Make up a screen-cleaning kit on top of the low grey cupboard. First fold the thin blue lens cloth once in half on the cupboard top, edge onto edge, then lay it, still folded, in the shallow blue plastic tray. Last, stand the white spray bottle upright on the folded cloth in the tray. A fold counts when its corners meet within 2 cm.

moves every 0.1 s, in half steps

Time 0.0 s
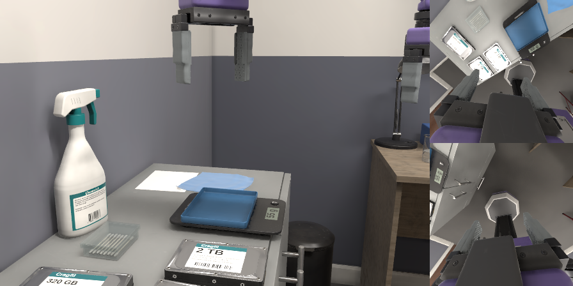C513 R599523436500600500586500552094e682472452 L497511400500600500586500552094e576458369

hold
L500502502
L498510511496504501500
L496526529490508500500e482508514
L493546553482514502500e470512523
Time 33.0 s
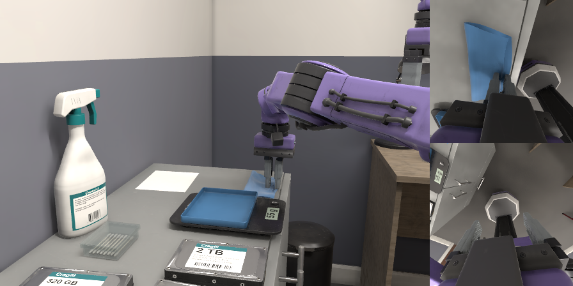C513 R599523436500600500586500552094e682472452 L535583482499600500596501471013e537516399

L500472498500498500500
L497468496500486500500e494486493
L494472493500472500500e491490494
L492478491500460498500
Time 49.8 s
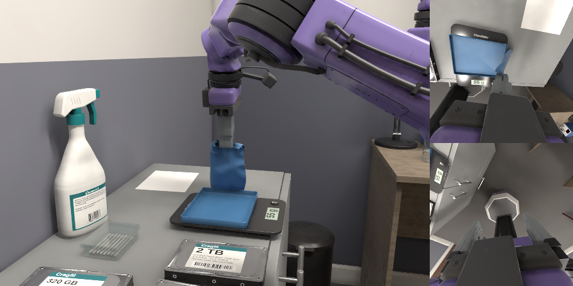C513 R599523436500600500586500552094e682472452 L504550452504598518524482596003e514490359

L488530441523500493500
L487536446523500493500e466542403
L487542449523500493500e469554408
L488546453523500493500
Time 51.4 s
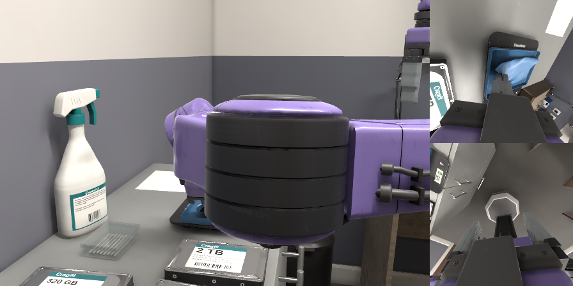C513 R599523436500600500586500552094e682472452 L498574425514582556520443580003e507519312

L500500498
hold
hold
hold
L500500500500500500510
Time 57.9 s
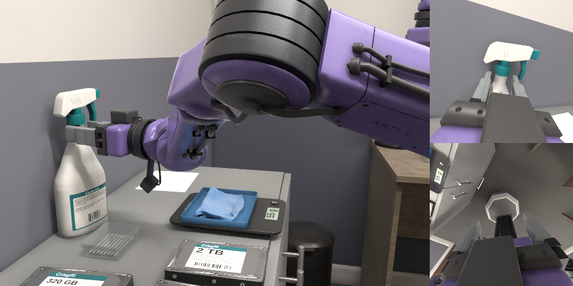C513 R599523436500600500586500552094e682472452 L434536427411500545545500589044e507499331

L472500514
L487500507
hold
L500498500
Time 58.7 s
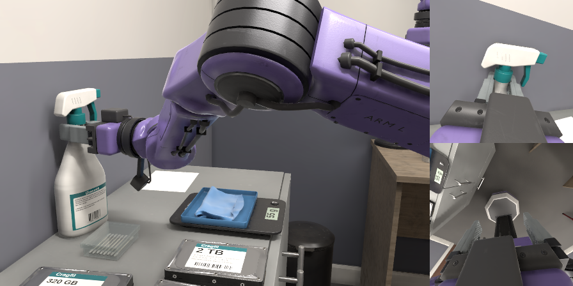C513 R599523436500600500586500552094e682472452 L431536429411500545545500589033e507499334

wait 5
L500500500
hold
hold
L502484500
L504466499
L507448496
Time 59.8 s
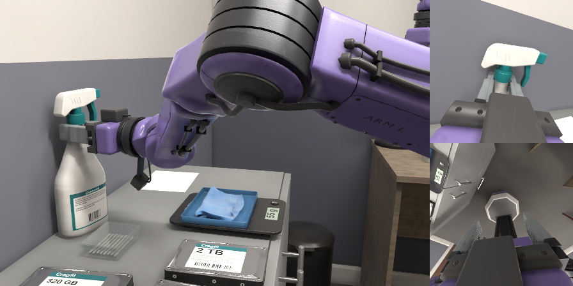C513 R599523436500600500586500552094e682472452 L430535429411501545545500589033e507498333

L509434496
L511436496
L510442498
L506460499
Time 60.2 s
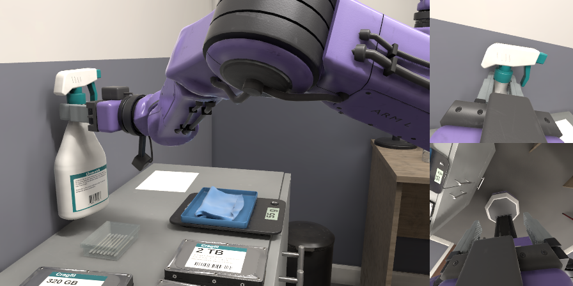C513 R599523436500600500586500552094e682472452 L432525428411501545545500589033e508495330

hold
L504490499500500502500
hold
hold
hold
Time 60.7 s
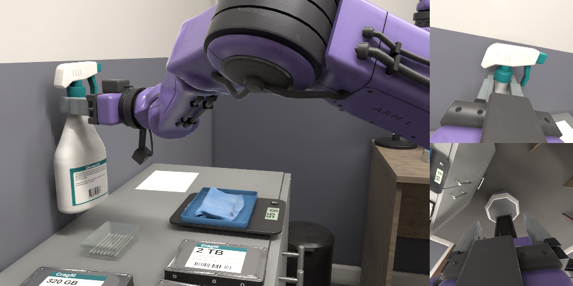C513 R599523436500600500586500552094e682472452 L432523428411500545545500589033e509495329

hold
L504492499
hold
L505492497
hold
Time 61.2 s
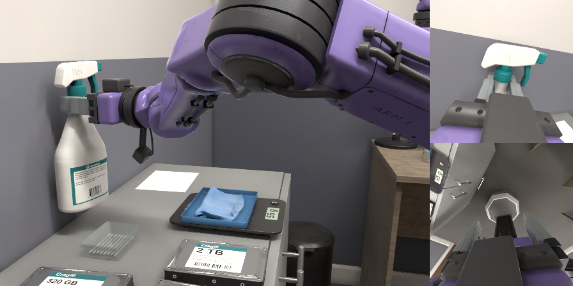C513 R599523436500600500586500552094e682472452 L432523428411500545545500589033e509495329

L504494497500500502500
L502494500
hold
L515494503
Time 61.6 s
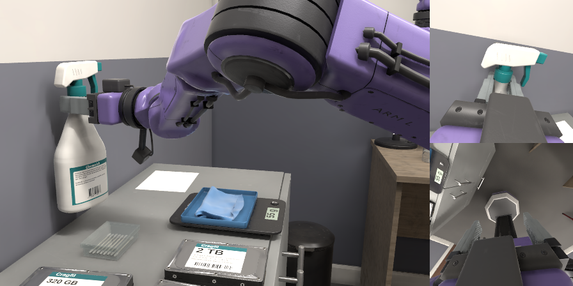C513 R599523436500600500586500552094e682472452 L432523428411500545545500589033e509495329

L542492508
L572492514
L596492519502498502500e507484507
L609492522e507482515
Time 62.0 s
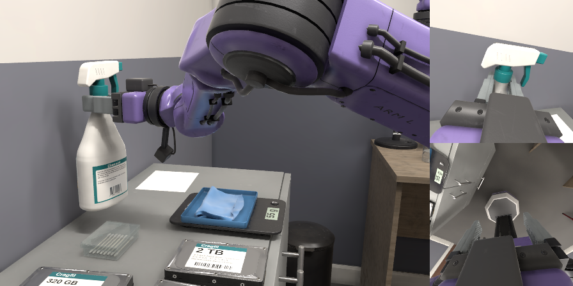C513 R599523436500600500586500552094e682472452 L444523430410500545545501590033e509494328

L614492525502496502500
L614492525
L613494524
L613494524500498502500
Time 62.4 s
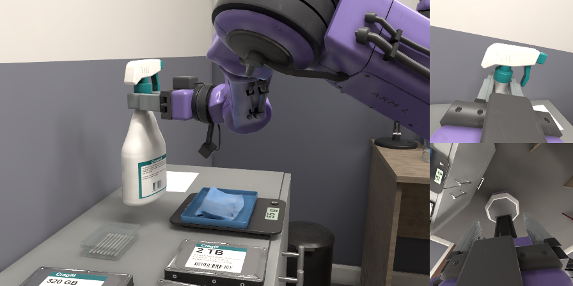C513 R599523436500600500586500552094e682472452 L463522434410500543543500590033e511490332

L613494524
L613494524500498502500
L613494524502498500500
L609496522
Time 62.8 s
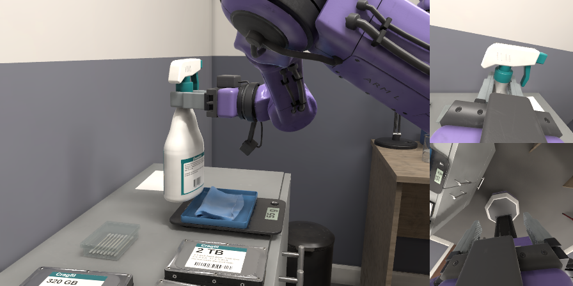C513 R599523436500600500586500552094e682472452 L482522438409500542542501591033e513486340

L601498522502498500500
L583506517500498502500
L560516512
L536526507
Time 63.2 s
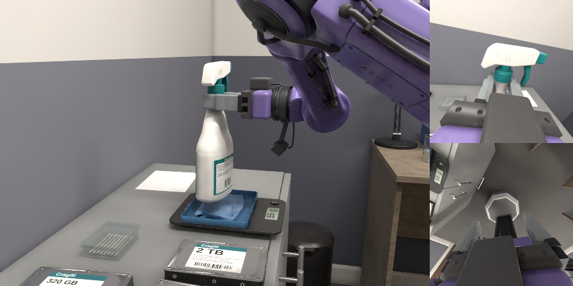C513 R599523436500600500586500552094e682472452 L496524441409500541541501591033e516483350

L517530503
L506528501
L504524499
L504516499
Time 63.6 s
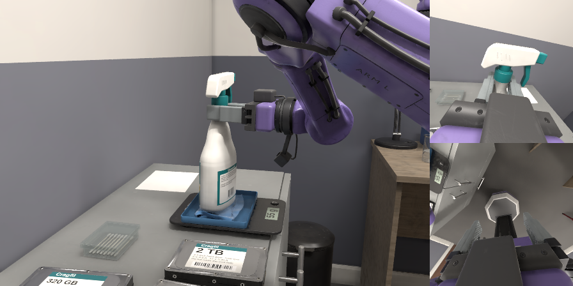C513 R599523436500600500586500552094e682472452 L497529442409500541541500591033e516485355

hold
L502500498
hold
hold
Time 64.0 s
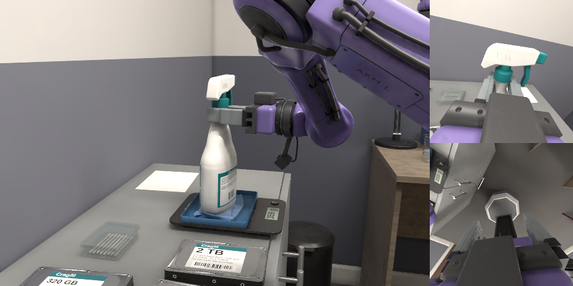C513 R599523436500600500586500552094e682472452 L497530441409500541541500591033e516485355

hold
L502500500500500500512
hold
hold
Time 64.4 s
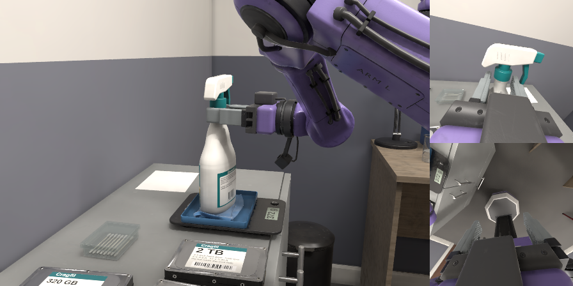C513 R599523436500600500586500552094e682472452 L497530441409500541541500591045e516485355

hold
Le487520495
L500502500e467552487
Le453580479
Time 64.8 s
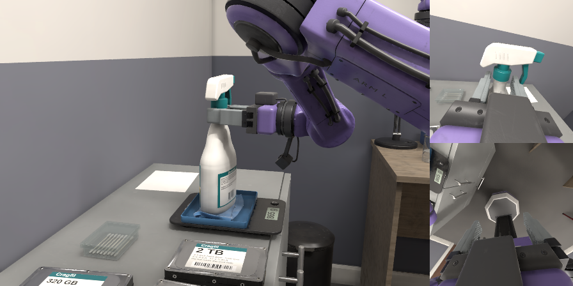C513 R600523436500600500586500552094e682472452 L497530442409500541541500591045e514488354

Le452592477
Le458592476
Le467590480
Le474586483
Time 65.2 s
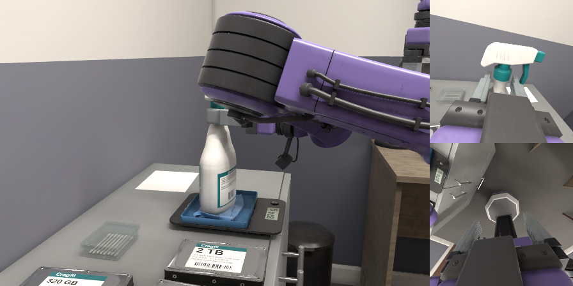C513 R599523436500600500586500552094e682472452 L497530441409500541541500591045e506503351

Le481584488
Le485578487
Le489572488
L500498500e492572491
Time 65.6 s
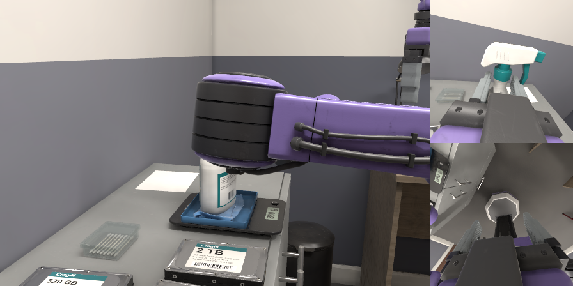C513 R599523436500600500586500552094e682472452 L497530441409500541541500591045e503517349

Re500498498 Le497572495
Le501572496
Le503570493
Le508570498
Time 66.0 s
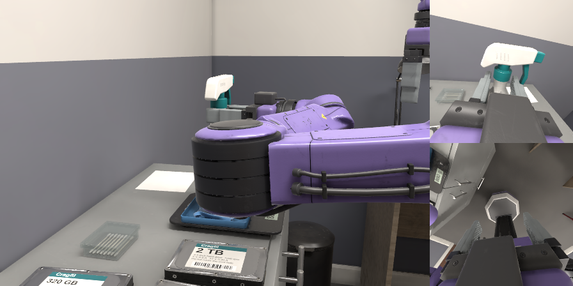C513 R599523436500600500586500552094e682472452 L497530441409500541541500591045e503529348

Le510568498
L511500494
L524500489
L537500482
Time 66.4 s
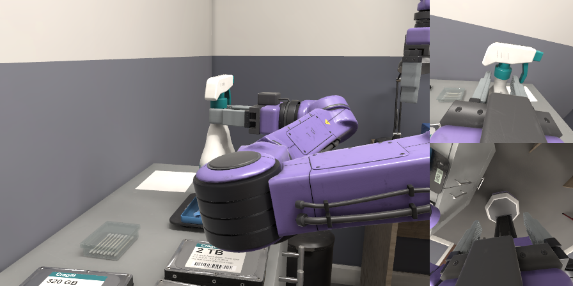C513 R599523436500600500586500552094e682471452 L499530440409500541541500591045e505538347

L545500480
L554498476
L562498475500498500500
L572486481
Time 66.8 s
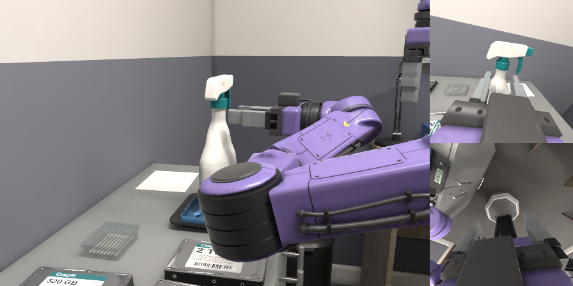C513 R599523436500600500586500552094e682472452 L509530436409500541541500591045e506542349

L576474492e535562560
L572462503e541562569
L561460510
L541470510
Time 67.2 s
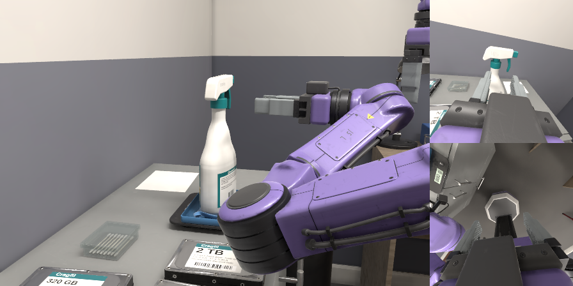C513 R599523436500600500586500552094e682471452 L521524436409500541541500591045e512552360

L522484506
hold
hold
hold
hold
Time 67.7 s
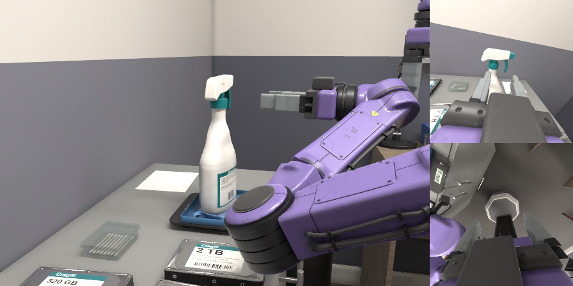C513 R599523436500600500586500552094e682471452 L522523437409500540540500591045e514554363

hold
hold
L498502500
hold
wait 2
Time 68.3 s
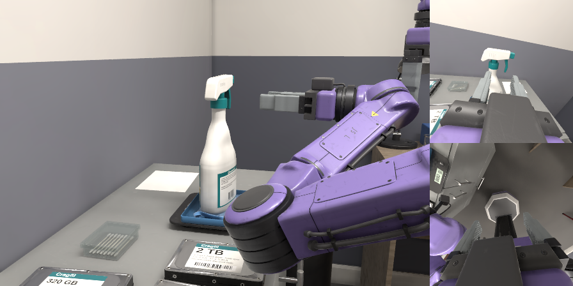C513 R599523436500600500586500552094e682472452 L522523437409500540540500591045e514554363

hold
hold
hold
hold
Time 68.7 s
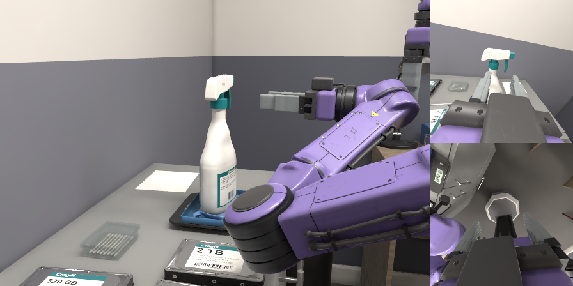C513 R599523436500600500586500552094e682472452 L522523437409500540540500591045e514554363

hold
hold
hold
hold
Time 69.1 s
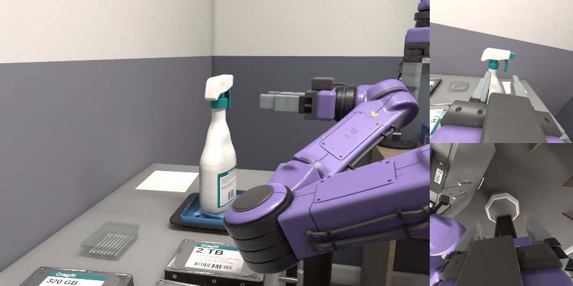C513 R599523436500600500586500552094e682472452 L522523437409500540540500591045e514554363

done
